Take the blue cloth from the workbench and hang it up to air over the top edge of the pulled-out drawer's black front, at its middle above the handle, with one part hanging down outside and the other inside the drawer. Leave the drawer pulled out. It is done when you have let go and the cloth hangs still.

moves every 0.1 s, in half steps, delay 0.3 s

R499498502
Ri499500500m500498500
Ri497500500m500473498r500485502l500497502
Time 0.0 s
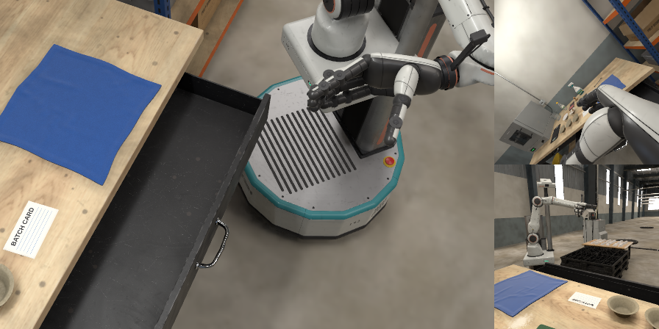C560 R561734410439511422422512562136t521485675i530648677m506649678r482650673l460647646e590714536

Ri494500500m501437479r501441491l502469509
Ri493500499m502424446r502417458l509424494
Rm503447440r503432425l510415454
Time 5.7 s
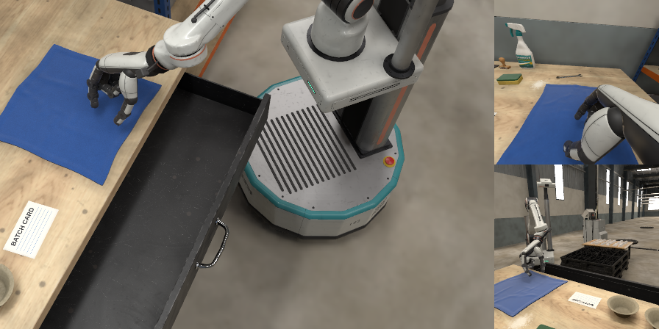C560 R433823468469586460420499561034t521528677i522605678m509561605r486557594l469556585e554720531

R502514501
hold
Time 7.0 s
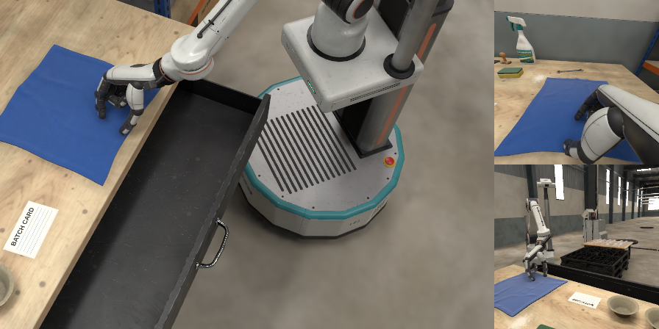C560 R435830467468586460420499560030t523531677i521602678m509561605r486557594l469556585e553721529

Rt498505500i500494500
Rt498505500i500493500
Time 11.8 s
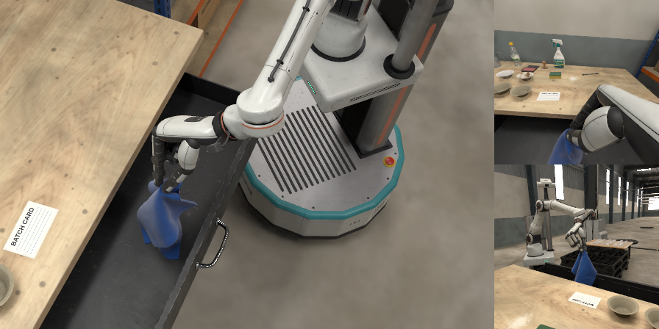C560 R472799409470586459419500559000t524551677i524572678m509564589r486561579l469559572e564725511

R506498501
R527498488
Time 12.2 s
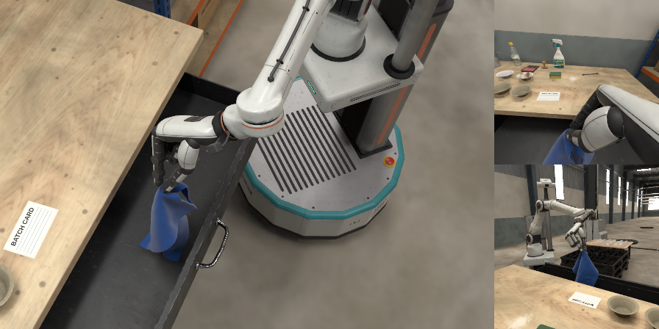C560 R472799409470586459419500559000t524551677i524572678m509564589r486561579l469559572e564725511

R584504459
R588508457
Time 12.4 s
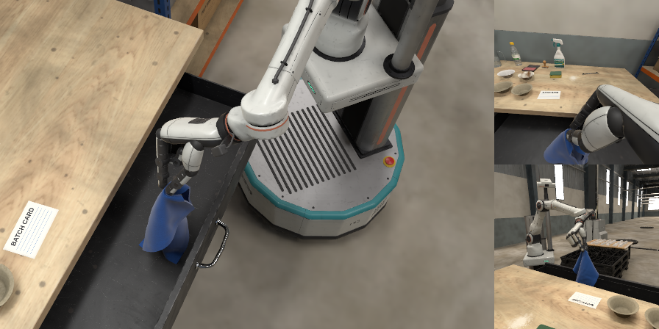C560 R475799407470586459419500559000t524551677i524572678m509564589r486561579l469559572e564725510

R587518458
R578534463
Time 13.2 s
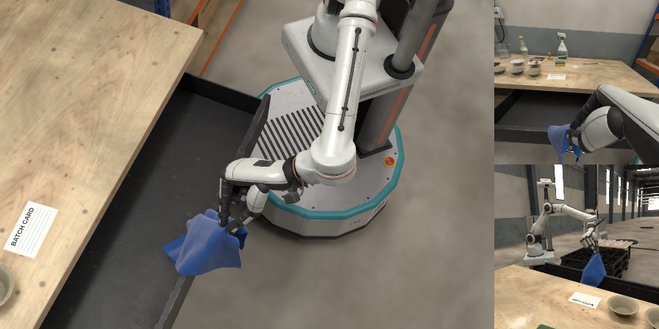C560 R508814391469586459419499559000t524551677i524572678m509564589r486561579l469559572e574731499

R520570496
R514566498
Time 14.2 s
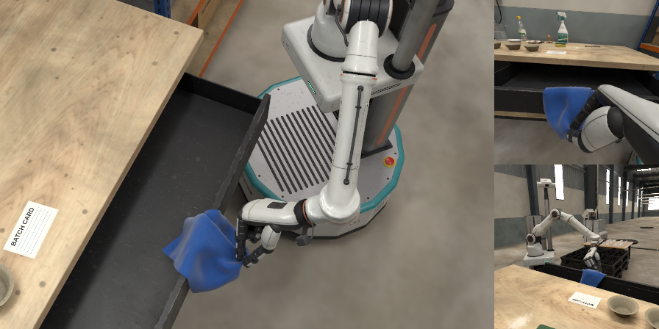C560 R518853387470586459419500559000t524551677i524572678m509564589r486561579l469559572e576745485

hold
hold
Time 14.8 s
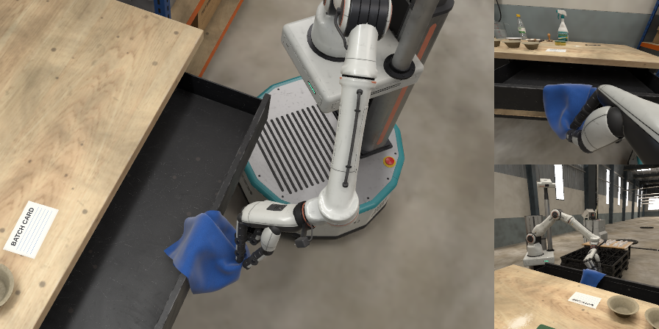C560 R518855387470586459419500559000t524551677i524572678m509564589r486561579l469559572e576746484

Rt497485499i498517499m499501511r500498508l501497510
Rt498482501i498523500m499501506l501498508
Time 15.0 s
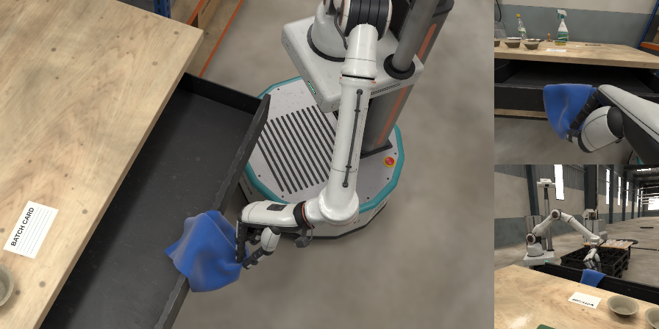C560 R518855387470586459419500559000t524551677i525573678m509564589r486561580l469559573e576746484

Rt499489501i498515500m500500503r500500503l501499505
Rt500497500i499507500m500499502r500500503
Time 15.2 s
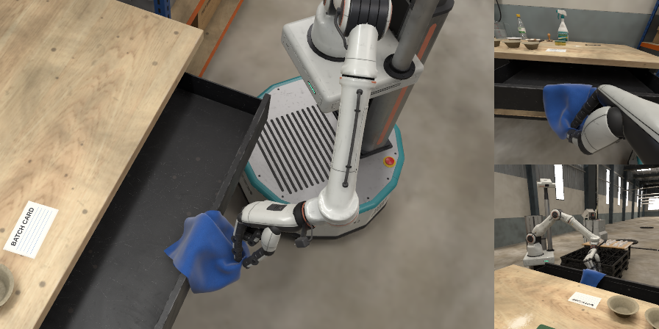C560 R518855387470586459419500559001t523549676i523580678m509562598r486559587l469557578e576746484

Rm500499502r500500503l500500501
Rt500501500m500499502r500499502
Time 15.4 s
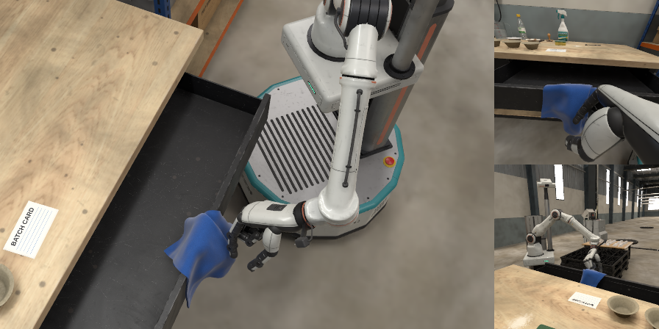C560 R518855387470586459419500559021t521536677i522594678m509564602r486559589l470555583e576746484

Rm500499502
R505488502t500498500i500502500r500499501
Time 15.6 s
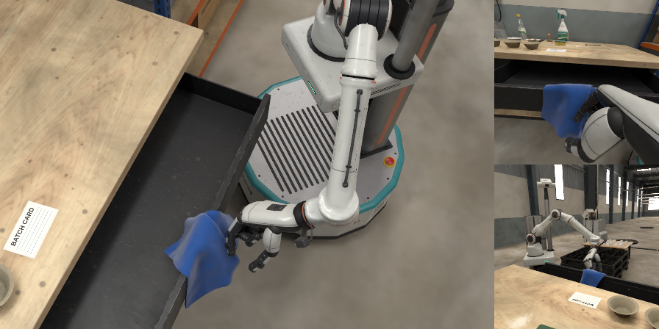C560 R518855387470586459419500559024t521535677i522597678m509563603r486558591l470555585e576746484

R514470502
R524448505t500496500i500504500
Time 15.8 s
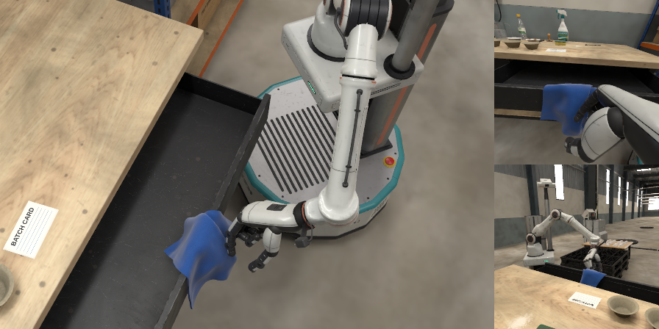C560 R518855387470586459419500559023t521535677i522597678m509562604r486558593l470555585e576746484

R530430511
R528420520t500496500i499504500
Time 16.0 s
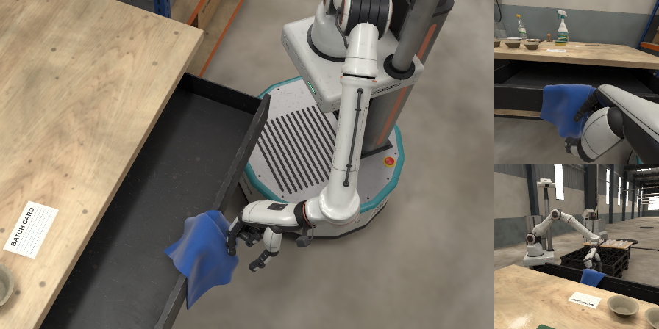C560 R519854387470586459419500559024t521535677i522598678m509562605r486557593l470555585e576745484

R521416531
R512414541503502499500t500497500i500503500
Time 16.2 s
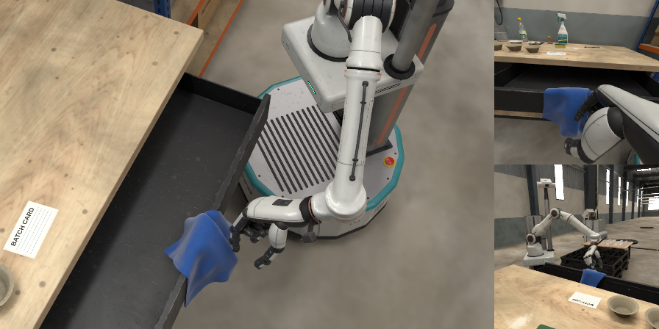C560 R521847388470586459419500559027t521532677i522600678m509562605r486557593l470555585e578743486

R510414546
R507416547t500498500i500502500
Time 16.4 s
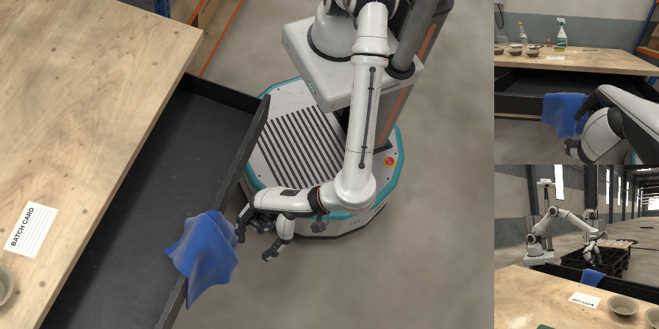C560 R524838390470586458419500558030t521530677i521603678m509562605r486557593l470555585e579738490

R507416547503500499500
R507420547t500498500i499502500
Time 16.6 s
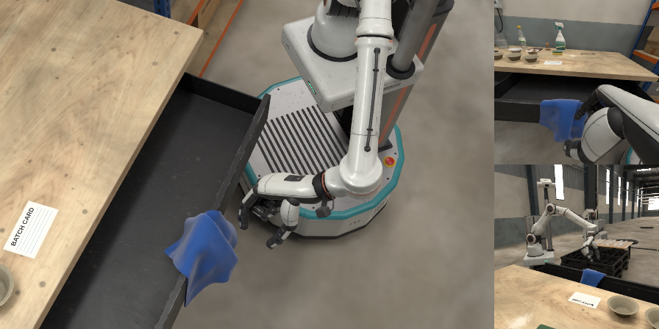C560 R526829395470586459419500559033t521529677i522604678m509562605r486557593l470555585e580732496

R507426543503502499500i500501500
R506438536t500498500i500501500
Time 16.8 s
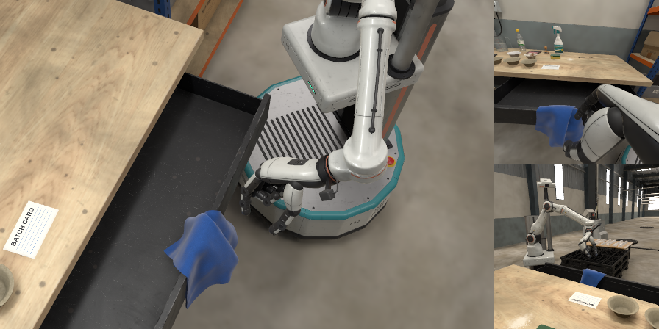C560 R526820400470586459419500559034t521528677i522605678m509562605r486557593l470555585e581727503

R504452526501502498500
R501470518
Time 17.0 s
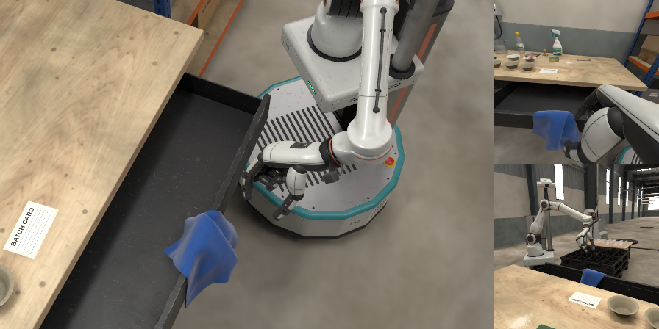C560 R527811405471587460419500559035t521527677i521606678m509562605r486557593l470555585e581723510

R499486511
R500498504502500501500
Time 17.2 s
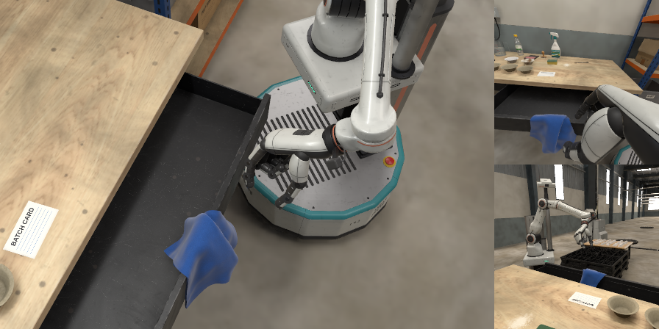C560 R528806408471587460419500559036t521526677i521606678m509562605r486557593l470555585e582721515

hold
hold
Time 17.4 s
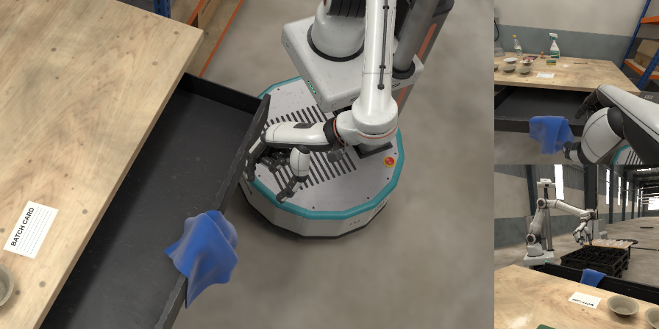C560 R528802410472587460419501559037t521526677i521607678m509562605r486557593l470555585e582719518

hold
hold
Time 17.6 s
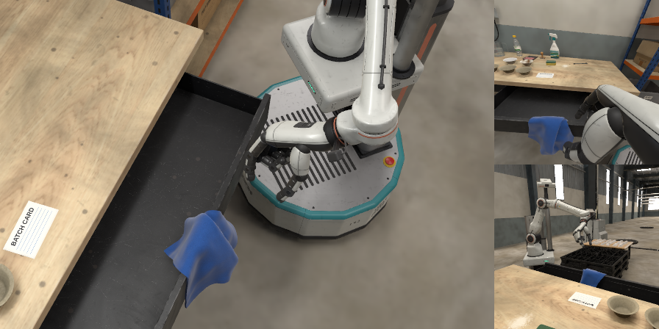C560 R528803410471587461419500559037t521526677i521607678m509562605r486557593l470555585e582719518

hold
hold
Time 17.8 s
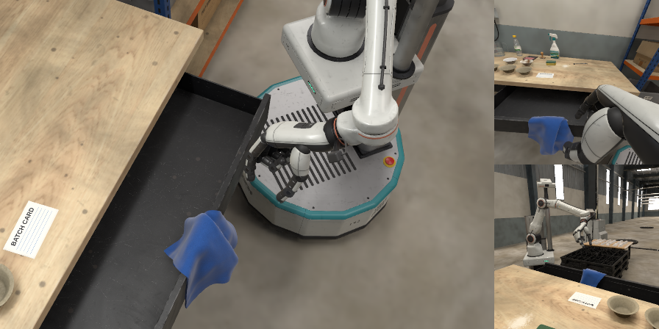C560 R528803410471587461419500559037t521526677i521607678m509562605r486557593l470555585e582719518

hold
hold
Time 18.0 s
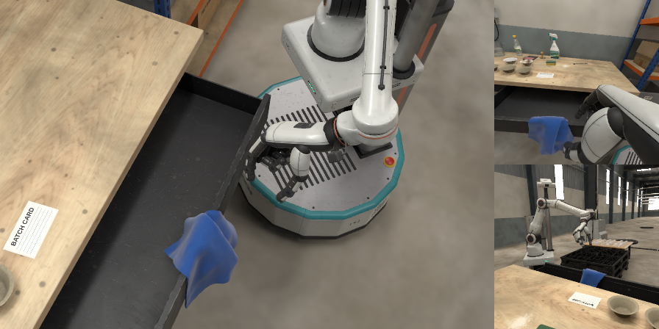C560 R528803410471587461419500559037t521526677i521607678m509562605r486557593l470555585e582719518

hold
hold
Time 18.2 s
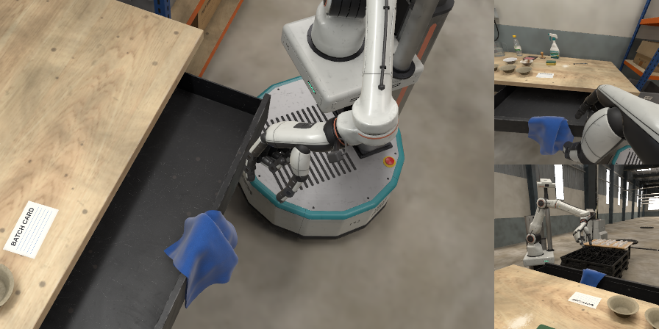C560 R528803410471587461419500559037t521526677i521607678m509562605r486557593l470555585e582719518

hold
hold
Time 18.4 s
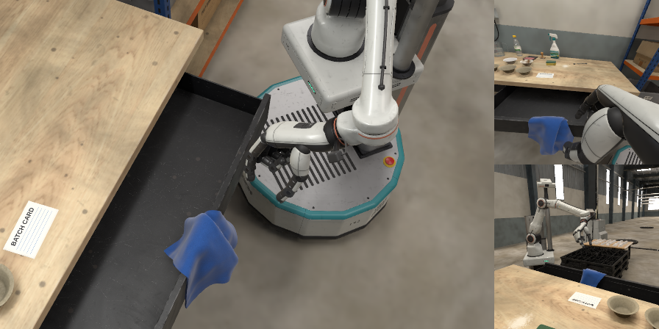C560 R528803410471587461419500559037t521526677i521607678m509562605r486557593l470555585e582719518

done
